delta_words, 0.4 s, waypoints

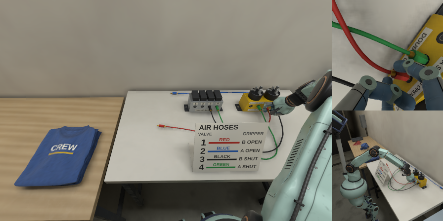R 602 614 547, 0 93 37, -2 -37 93, 29, tips 0 28 102, 17 10 147, -17 10 146. Base. Camera 670, 0 74 67, 100 0 0

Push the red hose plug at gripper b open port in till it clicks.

R right 0 close 27t500500500i486492492m514492492 B500500500
